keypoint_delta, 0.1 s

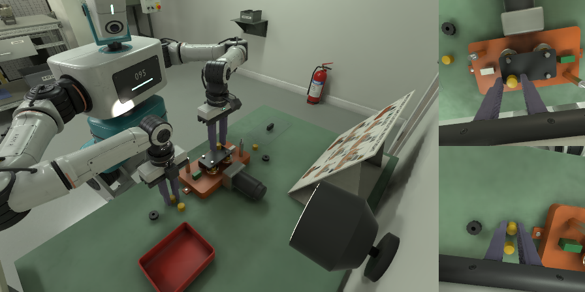R -153 560 426, 0 100 0, 69 0 73, 21. L -9 491 604, 0 100 -1, -69 0 -72, 36. Base. Camera 575, -1 64 77, 100 1 0

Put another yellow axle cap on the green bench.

R500500500515500515486500485 L500500499 B500500500
